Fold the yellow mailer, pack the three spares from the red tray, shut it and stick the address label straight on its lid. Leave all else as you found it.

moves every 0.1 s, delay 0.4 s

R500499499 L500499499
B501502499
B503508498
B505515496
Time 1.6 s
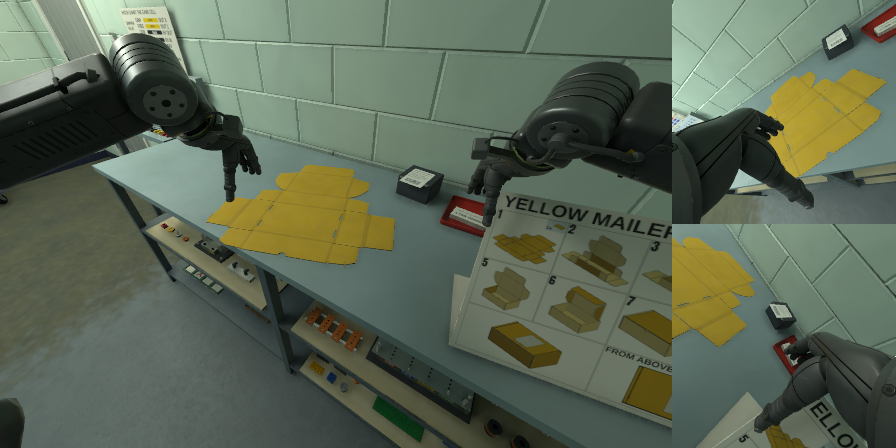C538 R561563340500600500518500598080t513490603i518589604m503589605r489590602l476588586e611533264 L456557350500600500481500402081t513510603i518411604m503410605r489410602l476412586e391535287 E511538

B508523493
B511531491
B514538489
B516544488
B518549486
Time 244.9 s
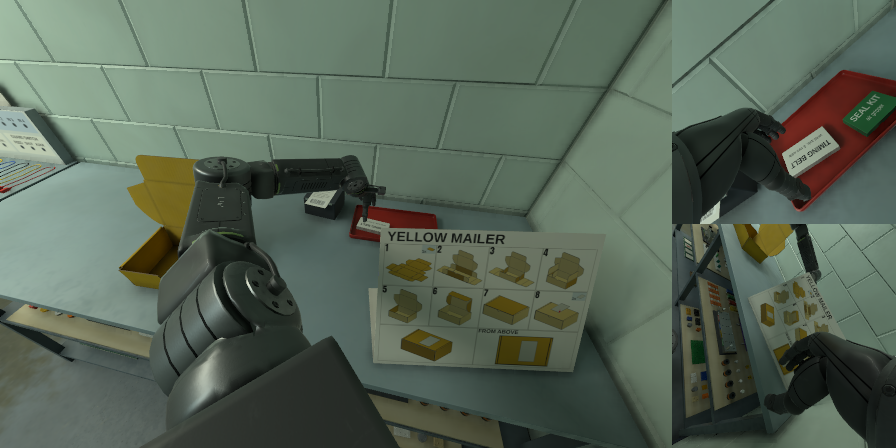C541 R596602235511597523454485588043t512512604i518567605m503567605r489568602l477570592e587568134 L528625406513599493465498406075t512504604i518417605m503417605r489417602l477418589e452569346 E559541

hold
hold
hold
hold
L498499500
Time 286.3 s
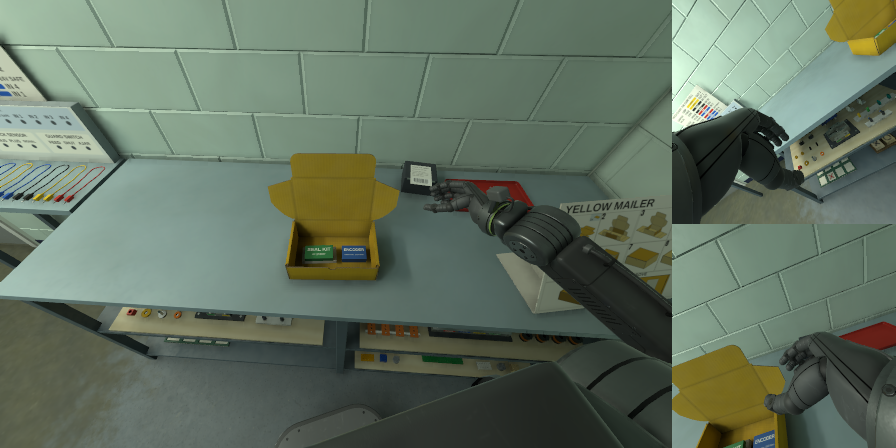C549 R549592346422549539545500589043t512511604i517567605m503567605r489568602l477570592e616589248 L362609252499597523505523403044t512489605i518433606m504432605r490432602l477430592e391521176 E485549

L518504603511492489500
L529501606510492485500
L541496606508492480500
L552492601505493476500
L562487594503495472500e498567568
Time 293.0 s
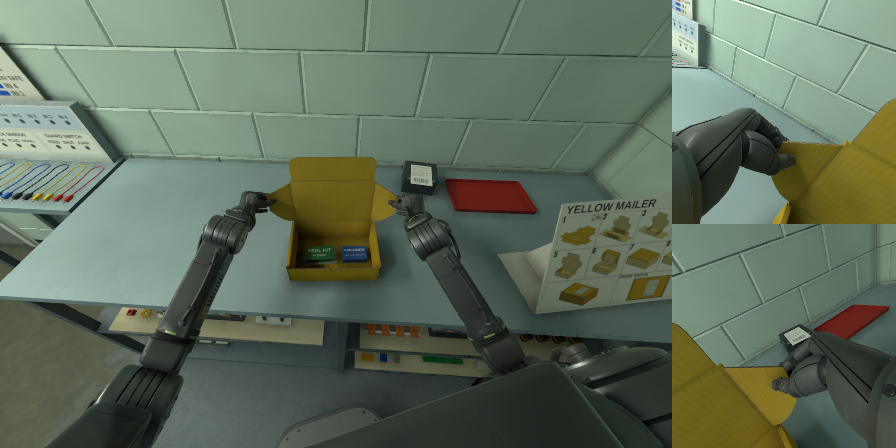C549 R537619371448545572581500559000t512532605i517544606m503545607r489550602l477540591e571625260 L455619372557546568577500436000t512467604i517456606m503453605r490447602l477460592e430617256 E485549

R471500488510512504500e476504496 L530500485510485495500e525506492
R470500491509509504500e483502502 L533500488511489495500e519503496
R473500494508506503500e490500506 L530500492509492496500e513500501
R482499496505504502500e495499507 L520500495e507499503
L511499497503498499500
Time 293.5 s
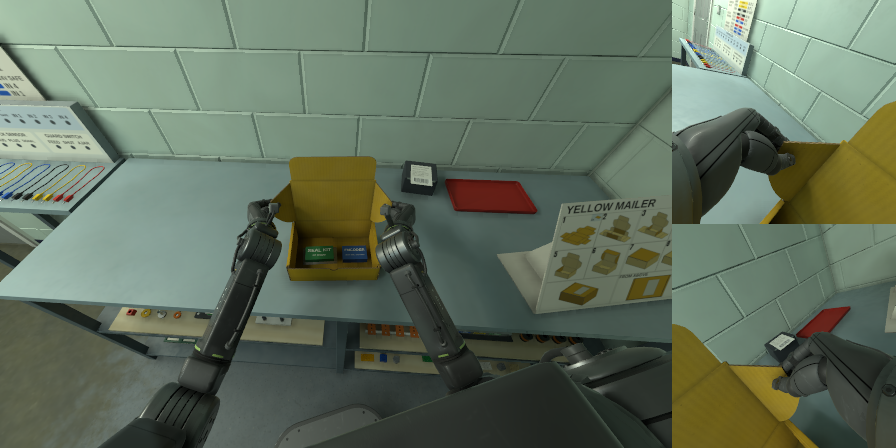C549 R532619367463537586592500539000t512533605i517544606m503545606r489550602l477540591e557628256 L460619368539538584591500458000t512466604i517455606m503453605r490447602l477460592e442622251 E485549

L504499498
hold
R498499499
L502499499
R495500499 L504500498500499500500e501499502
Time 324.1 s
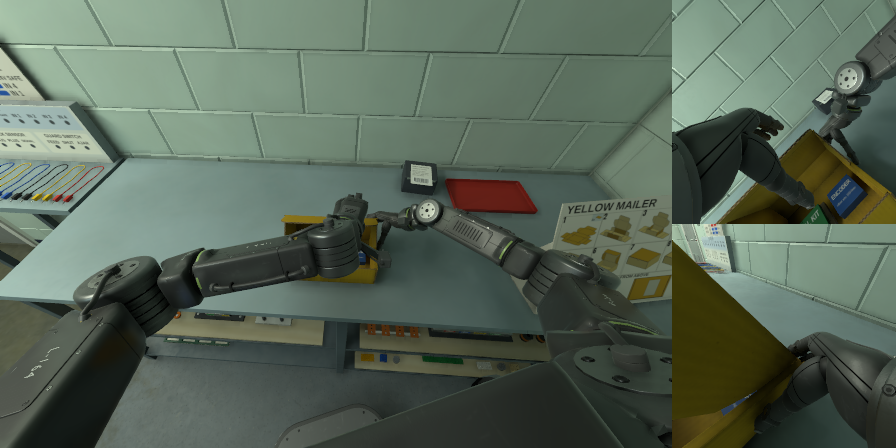C549 R525651367447581474457500590080t512490603i517589604m503589605r489590602l477588585e592593295 L511607340509592538477539411081t513511603i518410604m503410605r489410602l477412586e427584285 E485549

R499499497 L503501508
L501506501
L500511495
L499514491
L498516490
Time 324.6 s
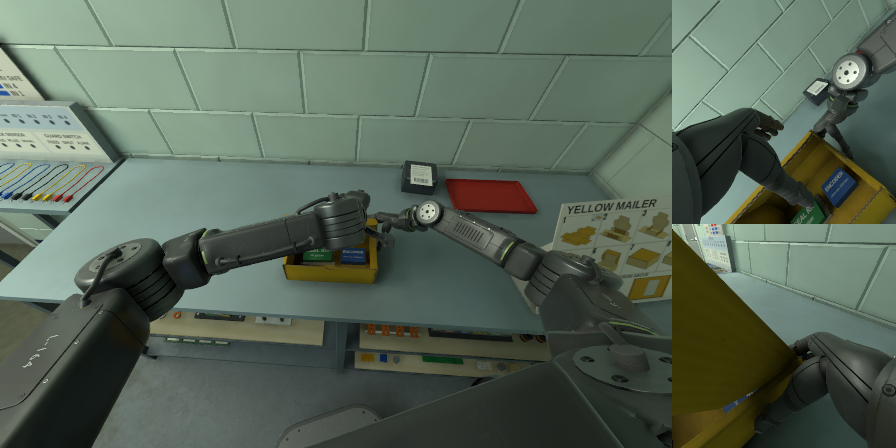C549 R525651366447581474457500590080t512490603i517589604m503589605r489590602l477588585e592593294 L512607344506597524475525406081t513511603i518410604m503410605r489410602l477412586e431577289 E485549

L498516492502500500500
L499517493504500499500
L499518494505500499500
L499518494506500498500
L499518495506500498500
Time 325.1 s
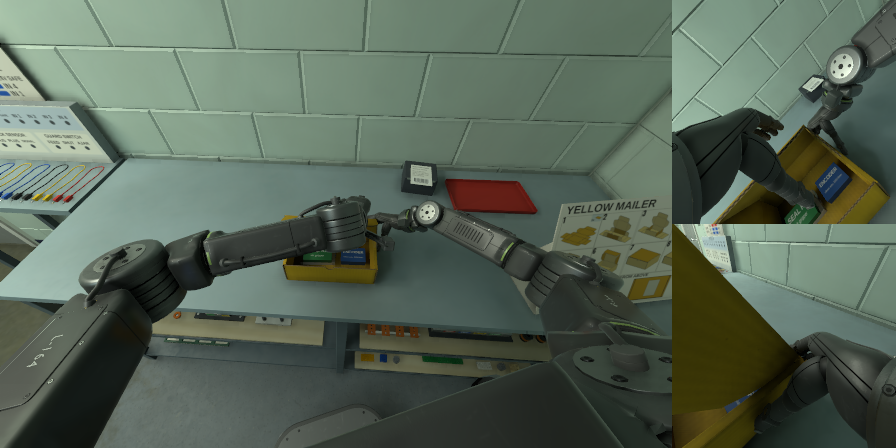C549 R525651366447581474457500590080t512490603i517589604m503589605r489590602l477588585e592593294 L513613343507597523475524406081t513511603i518410604m503410605r489410602l477412586e430580288 E485549

L499518496507500498500t500499501i500502501m500501500e498512494
L499518498509500498500
L499519500512500497500i499503501m500501500r500501500l500501501
L499519501514500496500m500501500
L498518502515500496500t500498501i500501501m500499500r500502500
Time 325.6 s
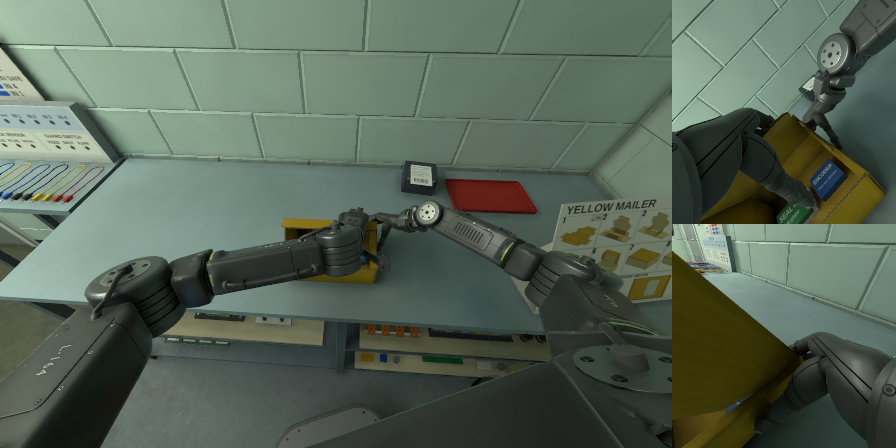C549 R525651366447581474457500590080t512490603i517589604m503589605r489590602l477588585e592593295 L512621341508595531476532408081t513511603i518410604m503410605r489410602l477412586e429587285 E485549

L499516503514500496500t500499500i500502501m500501500r500501500
L499514504512500497500
Ri502497501 L499510504507500498500t500496501r500504500l500502501
R499500499i502496502 Lt500491502i500505501m500502500l500503502
Ri503494502 Lt500490502i500506502
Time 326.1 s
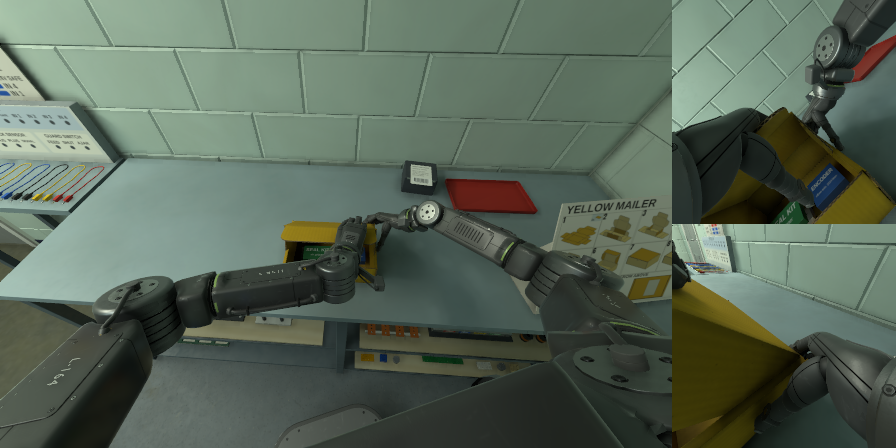C549 R525651366447581474457500590080t512490603i517591603m503589605r489590602l477588585e592593295 L512628342513587548477550416081t513509604i517411604m503411605r489412602l477413586e428594280 E485549

Lt500495501m500501500
Ri503494503 Lt500500501i500503501
Ri502494503 Lt500503500m500499500
Ri502493503 Li500502501
Ri502491503 L498500499t500499500i500500501m500500501
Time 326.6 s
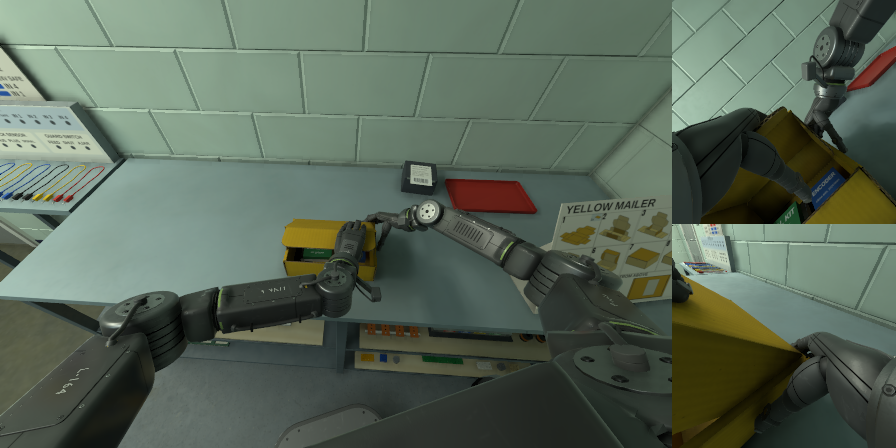C549 R525651367447581474457501590080t512490603i517592603m503589605r489590602l477588585e592593295 L512630343514582556478558421079t513503605i517410604m503413605r489416602l476416588e429597279 E485549

L498498494496500499500t500497500m500501500
Ri502491503 L498496489495500500500t500498500i500501501m500501500r500499500e495495502
Ri502493502 L499494485494501500500e495493503
L499492482494501501500t500501500i500499500m500499500l500499499
Ri500498500 L499492480493501501500t500501499m500498499r500498500l500498499
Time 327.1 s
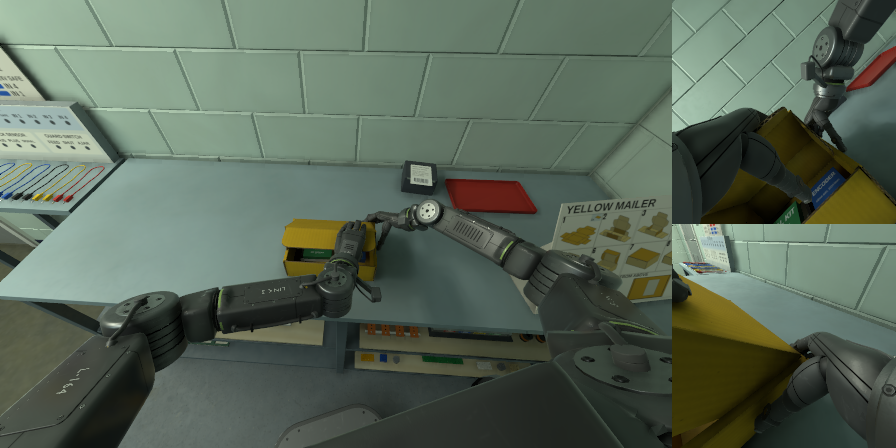C549 R525651367447581474457501590080t512490603i517590604m503589605r489590602l477588585e592593295 L512630343514582556478558421081t513505605i517409603m503412606r489416602l476416588e428597278 E485549

Ri500501500 L498498481490500503500m500498500
Ri499505499 L498504483487500504500t500501500i500499500
R499497499i498505499 L498508486485500504500
R499496499i498504499 L499510488485500504500
R500495499 L500510492487501503500m500501500
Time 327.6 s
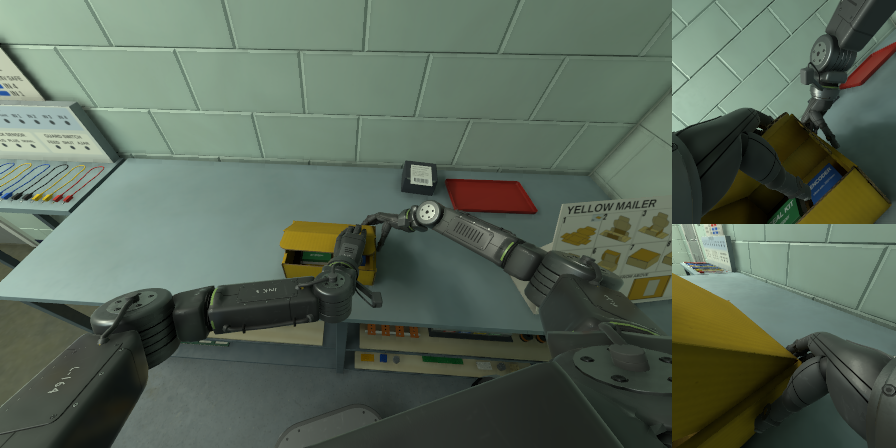C549 R525651366447581474457500590080t512490603i519583606m503589605r489590602l477588585e592593295 L512628336514587548476550417081t513504604i517409603m503411605r489414602l476416588e426595279 E485549

R500496499 L500508495489500503500t500499499m500502500r500501500
R500497499 L500505497493500502500m500503500
Lt500498499r500502500
Lt500499498m501504501
Lt500496499
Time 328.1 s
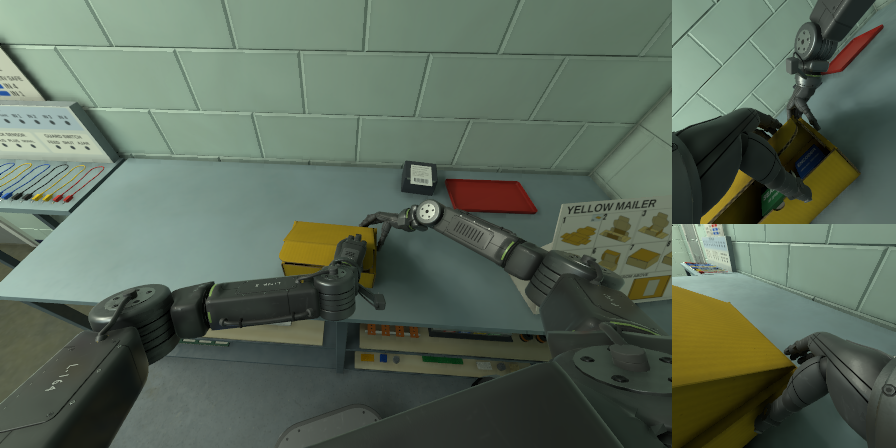C549 R525650366447581474457500590080t512490603i517588605m503589605r489590602l477588585e593593295 L512632330508595529474530408081t513505604i517408603m503408605r489412602l476414587e427594280 E485549

Lr501501501
hold
Lm501504501
hold
hold
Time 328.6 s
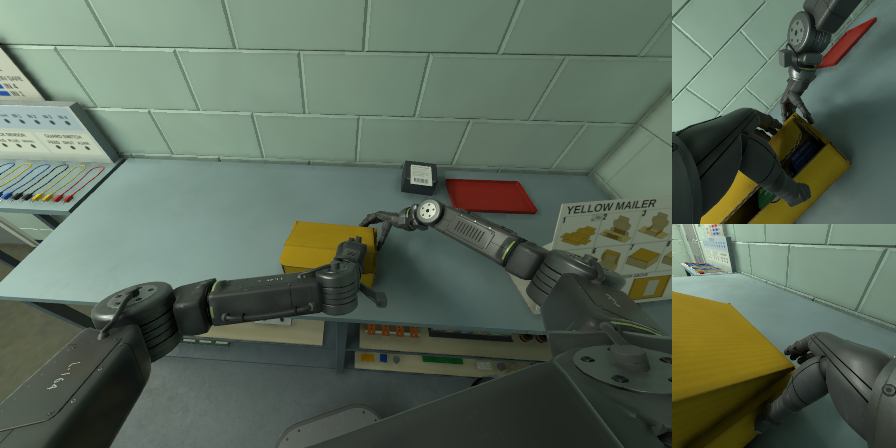C549 R525650366447581474457500590080t512490603i517588605m503589605r489590602l477588585e593592295 L512633330507596526474527407081t513502602i517408603m503410605r490413602l476414587e428594280 E485549

Lm500505501
Lm500505502r500502500
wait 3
Lm501505501
hold
hold
R499499498 L499500497
R500499497 L500497494r500501500e499496503
R500499495 L501493490m501506500r500500501
R500499493 L502488487r500499500
R500499492 L503486486t500502501m500503500
R500499493 L504486488t500503502m500499500
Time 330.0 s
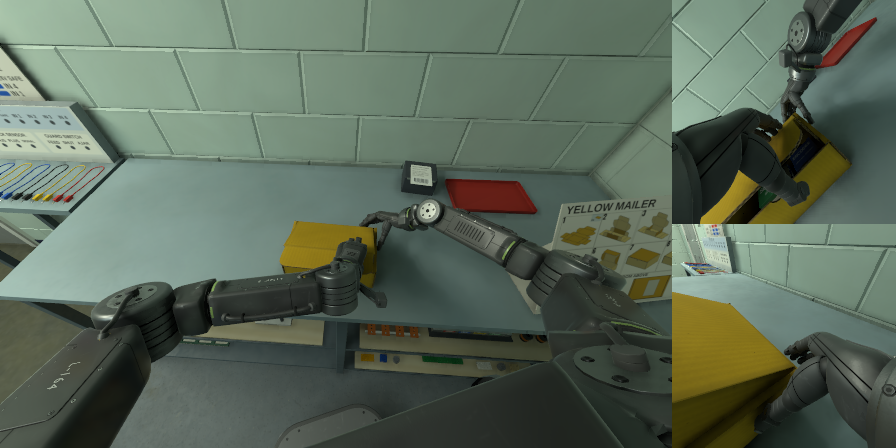C549 R525650366447581474457500590080t512490603i517588605m503589605r489590602l477588585e593592295 L512633329507596526474527407080t513501602i517408603m504411606r490415602l476414587e427593280 E485549

L504489491t500506502i500501501m499496500r500496500l500498499
Lt500506500i500502501m499496499
Lt500505499l500498499
hold
Li501501500m500499500
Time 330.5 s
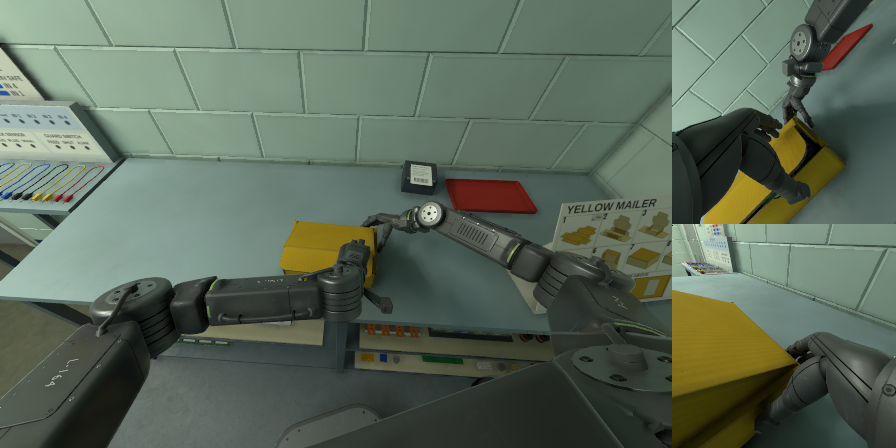C549 R525650364447581474457500590080t512490603i517588605m503589605r489590602l477588585e594592293 L513628325507596526474527407081t513505604i517408603m504413606r489412602l476414587e428592282 E485549

Lt500501500
hold
hold
hold
L499499503500502500500
L499499507500503500500
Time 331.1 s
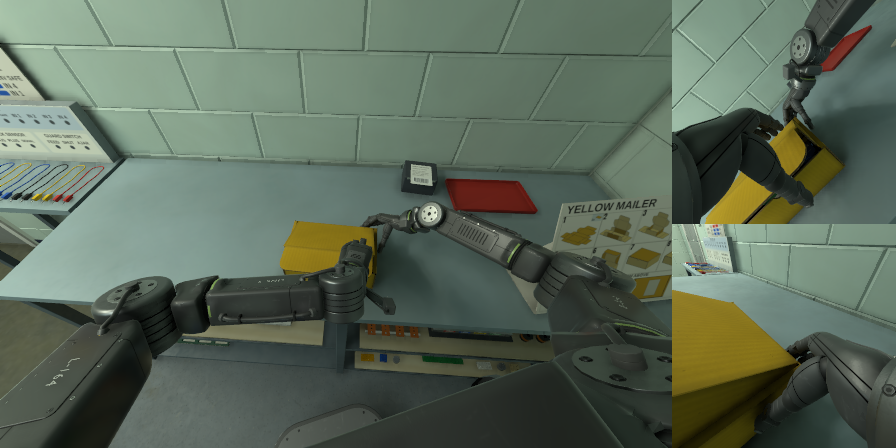C549 R525650364447581474457500590080t512490603i517588605m503589605r489590602l477588585e595592293 L514627324507596526474527407081t512510603i518411604m503410605r489410603l476412586e428592282 E485549

L499500510500504500500
L499501511501504499500
L500501511506503498500
L500502510511501496500
L500503509516500495500
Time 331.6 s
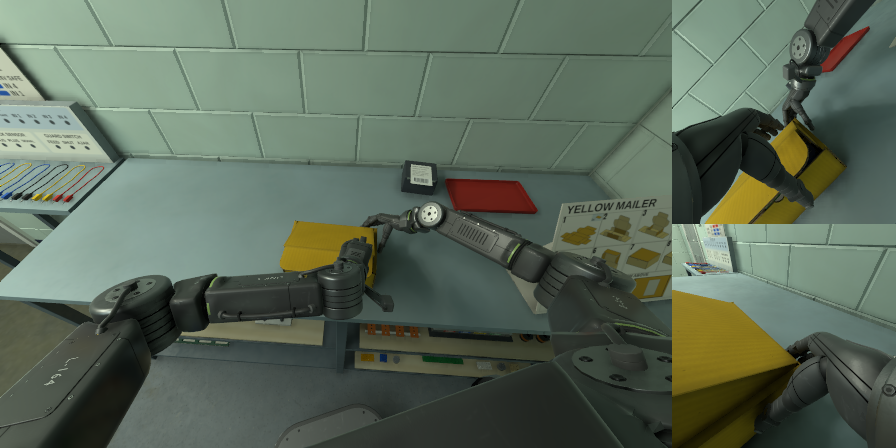C549 R525650364447581474457500590080t512490603i517588605m503589605r489590602l477588585e594592293 L513627326508596525471526408081t512510603i518411604m503410605r489410603l476412586e428591282 E485549

L499505509518500494500e496513490
R499499498i501500500 L500505511517500494500
L500506512514501495500
L500506514510500496500t499494502
Ri502498501 L500506514507500498500t499493502
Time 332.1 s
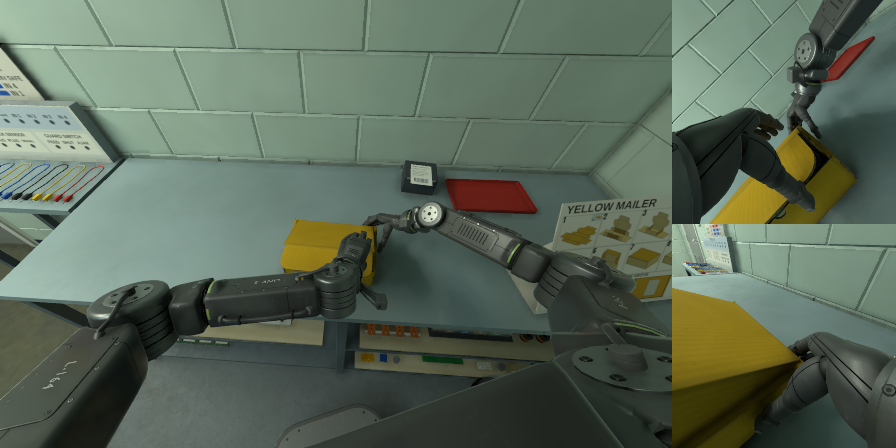C549 R525650364447581474457500590080t512490603i517590604m503589605r489590602l477588585e594592293 L514628332514590542471544415081t513514602i518411604m503410605r489410603l476412586e426594280 E485549

L501504515t499491503
Ri503496501 L501503515503500499500t499490503
Ri503496502 L501502514
Ri503495502 L501501511t499491503
Ri502494502 L500499507
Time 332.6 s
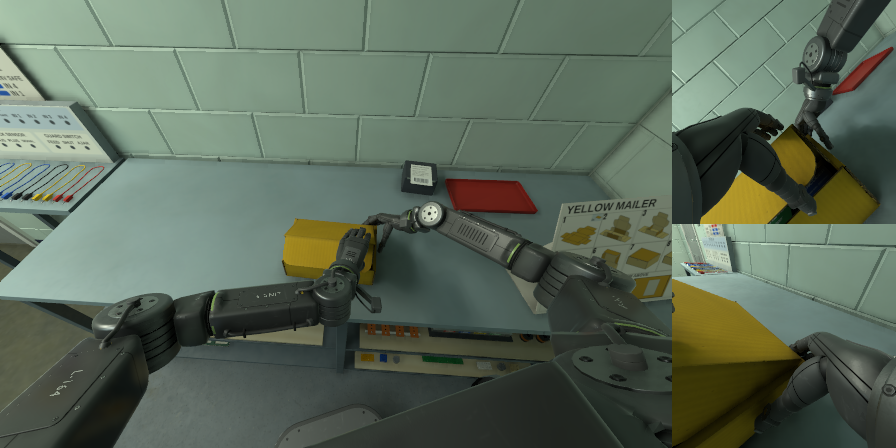C549 R525650364447581474457501590080t512490603i517592603m503589605r489590602l477588585e594592293 L514630338517584552473555421081t513515602i518411604m503410605r489410603l476412586e427597278 E485549

Lt499493502
Ri502494502
hold
Ri502494502 L500499500500500500500t500496501
Lt500497501
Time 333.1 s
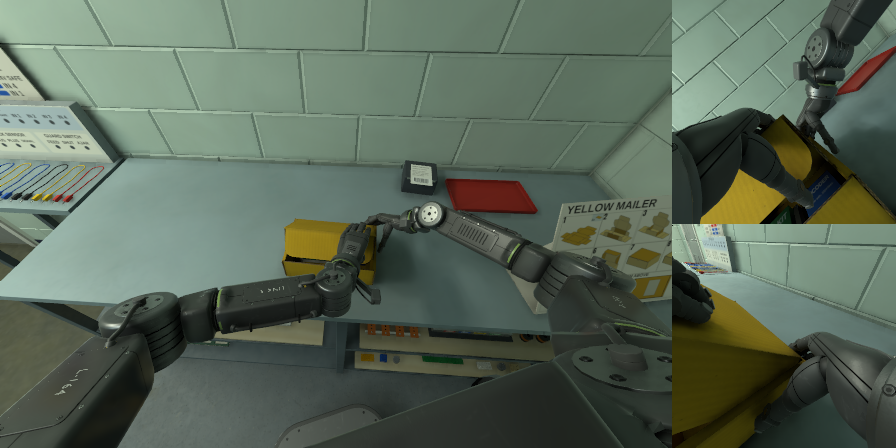C549 R525650364447581474457501590080t512490603i518590604m503589605r489590602l477588585e595592293 L515631342518583553473556422081t512509604i518411604m503410605r489410603l476412586e428597278 E485549

hold
Ri501494502 Lt500498500
hold
L499501500t500496501i500501501m500502500r500502500l500501501
L498504500501499500500
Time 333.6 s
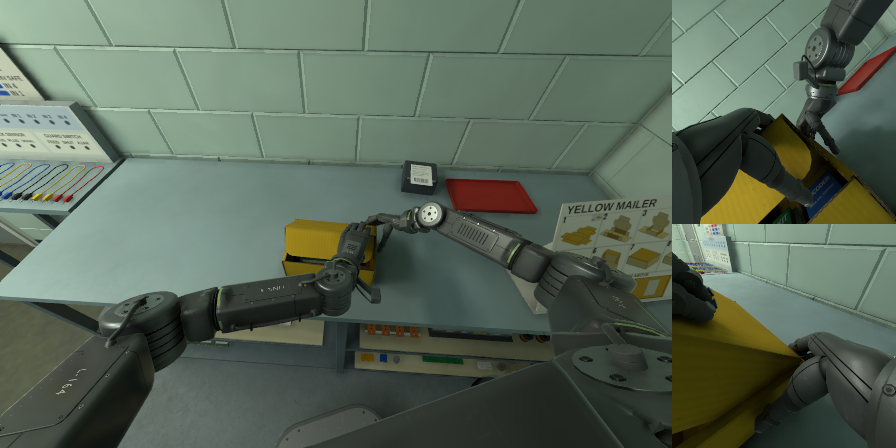C549 R525650364447581474457501590080t512490603i518590604m503589605r489590602l477588585e595592293 L515631342518583553473556421081t512509604i518411604m503410605r489410603l476412586e428597278 E485549

Ri501495501 L498506501502499499500t501493502i500503501m500503500r500503500l500502501
Ri501494501 L498506501504499498500i500504501e502504497
L498506501505499498500t500495502i499500500m500505500r500503500l500502501
Ri501493502 L498506501505499498500t500484503i499507502m500503501r500506500l501504502
Ri501491502 L498505500t500470502i499516504m500507501
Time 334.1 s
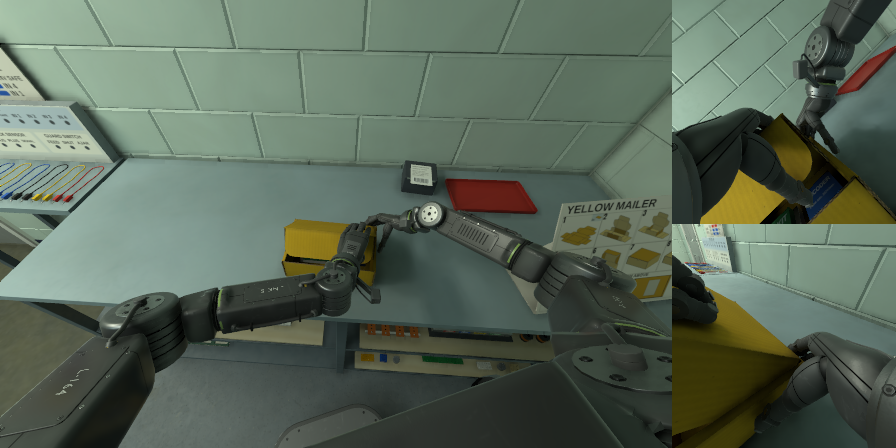C549 R525650364447581475457501590080t512490603i518588604m503589605r489590602l477588585e595592293 L515632342518583554473556422081t513509604i518411604m503412605r490412603l476414587e429598278 E485549

Ri500490503 L498504500501500500500t501456498i499525504m500510501
Ri500488503 L498503499499500501500t501457497m500510500
Ri500488503 L498503499498500501500t500468495i500520501r500501500l500501501
L498502499497500501500t501476489i500527494m500518497r500506500l500505502
Lt500489494i500522495m500515498r500512500l500511503
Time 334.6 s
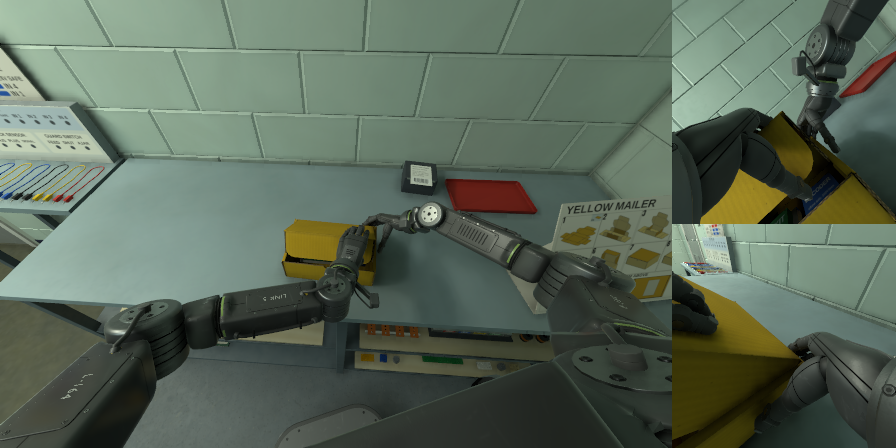C549 R525650364447581475457500590080t512490603i518586605m503589605r489590602l477588585e594592293 L515634343519579558475561425050t514485607i517423608m503422606r490419603l477418589e429600276 E485549

Ri500494501 Lt499499498i500513496m500508499r500515500l500514502
Ri500498500 L499501499t500506501i500503499m500498501r500514499l500512500
Ri500501500 Lt500507501i499500500m500495501
Lt500506501i500499500m500497501r500504500
Lt499500500i500503500m500502500r500504500l499503500
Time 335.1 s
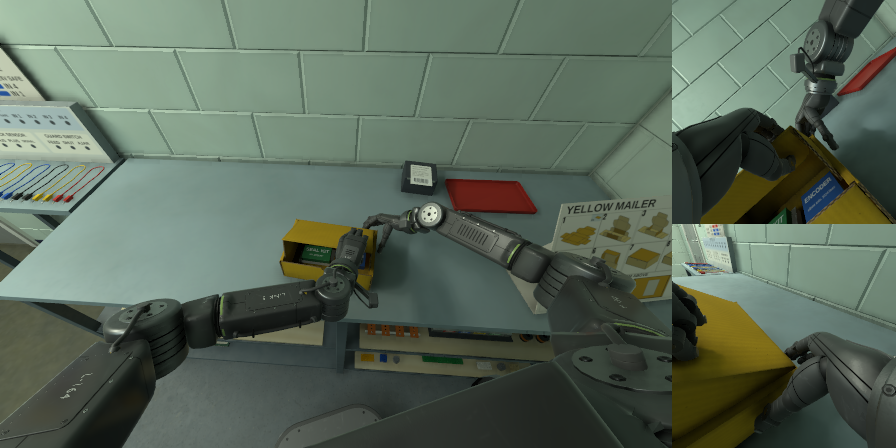C549 R525650364447581474457500590080t512490603i518577607m503589605r489590602l477588585e594592293 L514635343518581556474559423021t512472603i518439605m503439604r490433603l477433593e429599276 E485549

Ri500501499 Lt499499500i500503500r500504500l500504500
Ri500502499 Li500503500l500503500
L499501499t500499500i500502500r500499500
Ri500507499 L499503497r500499500
Ri500508498 L499506496
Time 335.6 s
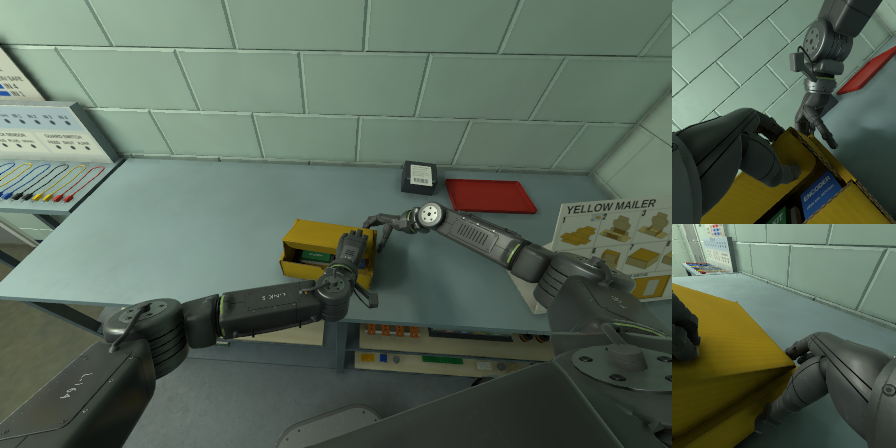C549 R525650364447581474457500590080t512490603i518579607m503589605r489590602l477588585e594592293 L514635343518581556474559423032t513481604i518437605m503437605r490440602l477440592e429599277 E485549

Ri500507498 L499507495m500499500
L498508495i500502500
L498507495t500497500i500502500
L498504494496501501500t500498500i500501500m500501500
L498500493490502503500t500499500i500501500m500501500
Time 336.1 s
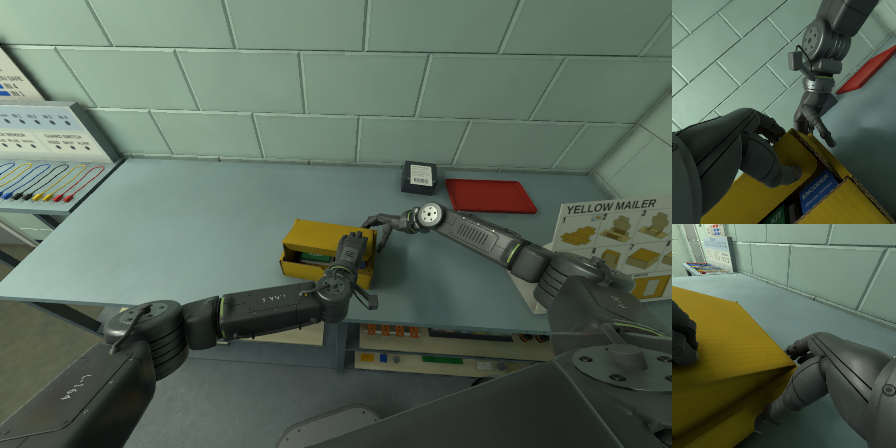C549 R525650364447581474457500590080t512490603i518587604m503589605r489590602l477588585e594592293 L514637342518581556474559423035t513483604i518436606m503437605r490439602l477441592e429600276 E485549

L497498492484503505500t500499500i500500499m500500499r500499500l500499500e495481514
L497497491481502507500t500500499i500500499m500499500r500499500l500497500
L497496490479501508500t499500500i500499500m500499500r500498500l500496500
L497496490480500507500t499502499i500498500m500498500r500496500l500494500
L497496489483501506500t499508500i500492500m500493500r500489500l500486500
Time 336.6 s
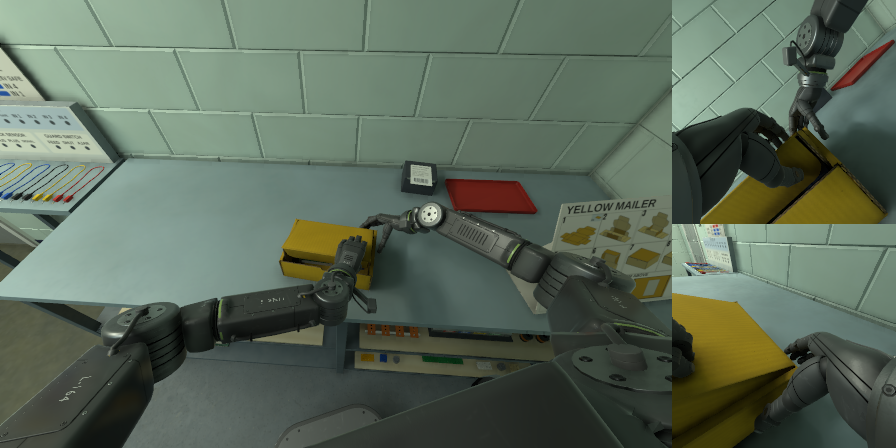C549 R525650364447581474457500590080t512490603i518589604m503589605r489590602l477588585e594592293 L513638339517586548472551419041t513487605i518433606m503434605r489438602l477441592e428599277 E485549

L496498489487501505500t500514499i500486499m500487499r500485500l500483498
L497499491492500503500t500516500i499480498m501481499r500484499l500484495
L498499494t500515499i500484498m501483499r500486499l500489495
Li500494499m500492500l500491496
L499499498m500499500r500495500
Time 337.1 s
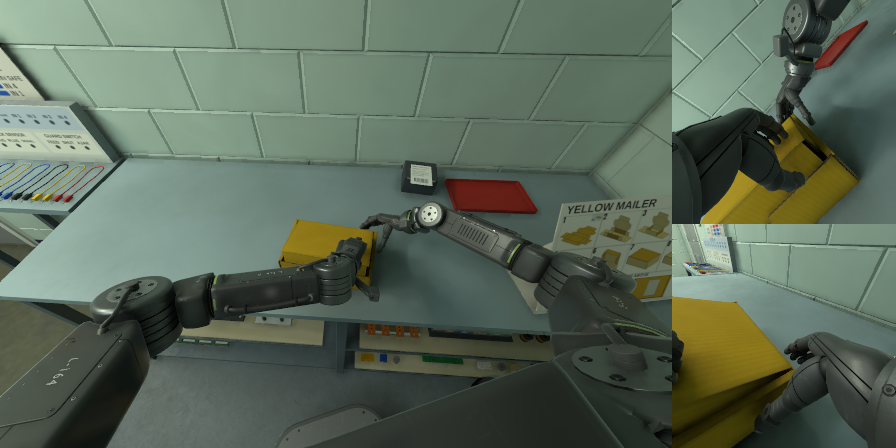C549 R525650364447581474457500590080t512490603i518589604m503589605r489590602l477588585e595592293 L512638334508597521467523408066t512499604i518420605m503421605r489424603l477422591e427591282 E485549

Li500502501r500496500
hold
Lr500499500
hold
L497501497500501500500
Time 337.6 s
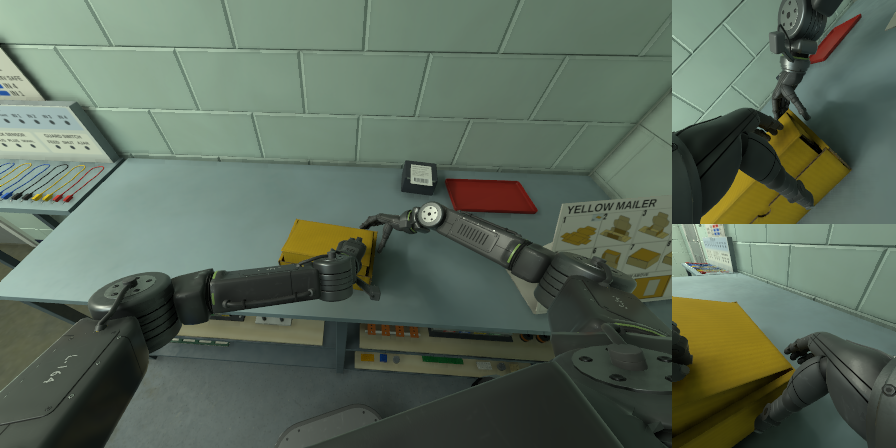C549 R525650364447581474457500590080t512490603i518589604m503589605r489590602l477588585e595592293 L511638333507598519467521408081t512511603i518411604m504410605r489410602l477412586e427590282 E485549

L494503494
L492506492500502500500
L491508490
L492512490e493503496
L494515490500501500500m499502501
L497515492
L498514494i499502501m499503501
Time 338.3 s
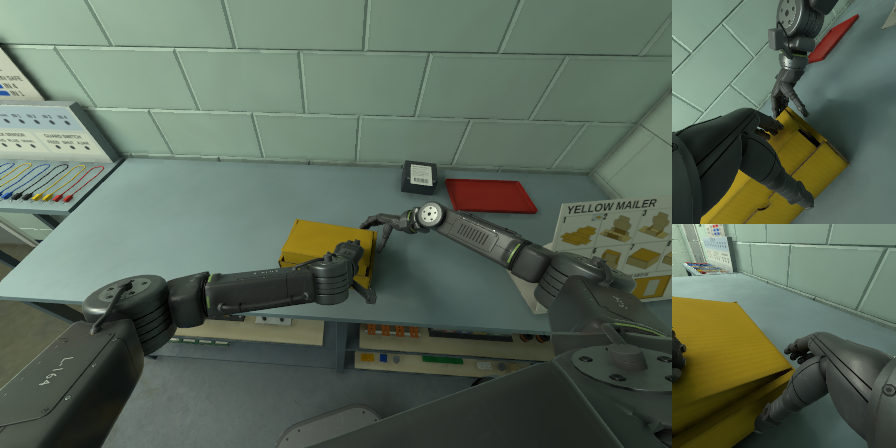C549 R525650364447581474457500590080t512490603i518589604m503589605r489590602l477588585e595592293 L509639331507598520465521409081t512511603i518410604m504409605r489410602l477412585e425591281 E485549

L499513496m500505501
L499511496i500503501
L499507497m500506501
Lm500507502
hold
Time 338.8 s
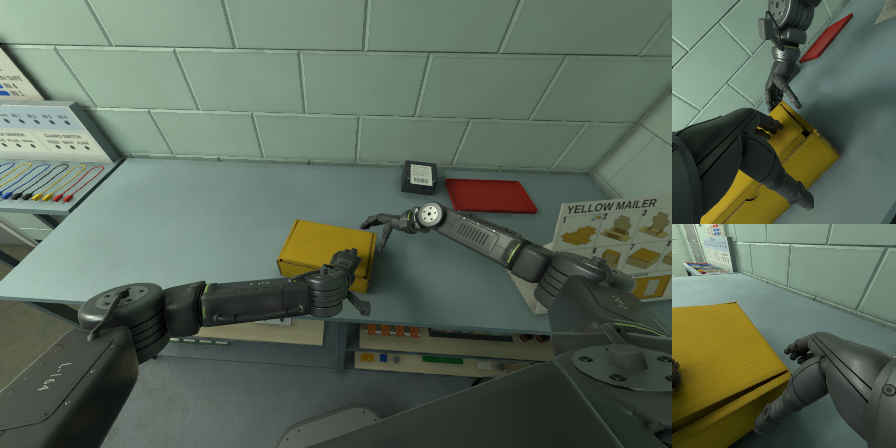C549 R525650364447581474457500590080t512490603i518589604m503589605r489590602l477588585e595592293 L508645329507598520464521409081t512511603i517410604m503407605r489410602l477412585e424593279 E485549

hold
Li501500500m500507501
Li500499500m500508501
L497498498
L494492497
L489485496m501508501
L485478496m500501500
L485476495m500496499
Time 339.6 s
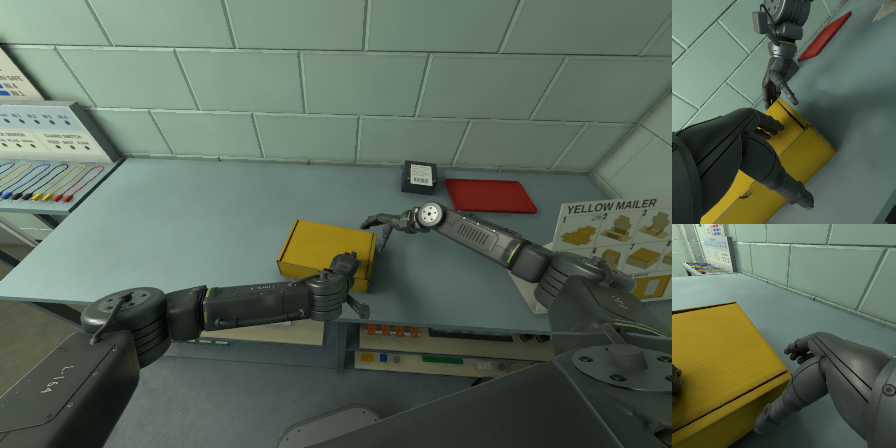C549 R525650364447581474457500590080t512490603i518589604m503589605r489590602l477588585e594592293 L508646328507598520464521409081t512511603i518411604m503411605r489410602l477412585e424594278 E485549

L486478496m500494499e485485502
L490484496
Lm500498500
hold
hold
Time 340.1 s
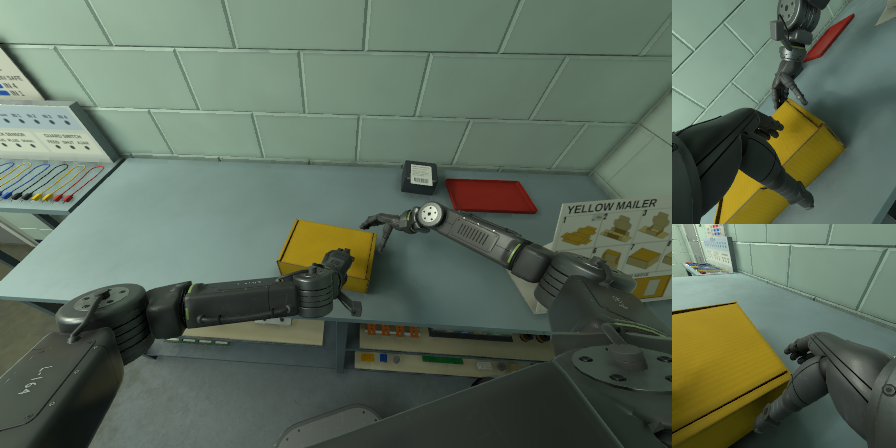C549 R525650364447581474457500590080t512490603i518589604m503589605r489590602l477588585e595592293 L502638327507598520464521409081t512511603i518411604m503411605r489410602l477412585e418590278 E485549

R500499498 L499497499
R503498497500504500500 L499487499
R508497496500509500500 L499475499t500499500
R514497495500515500500 L498460499
R519494493500519500500 L493452497500499499500t500497501i500503501m500503500r500503500l500502501e489476507
R528485490501521500500 L479455493499496496500t500497501m500504500r500504500l500503502e478477499
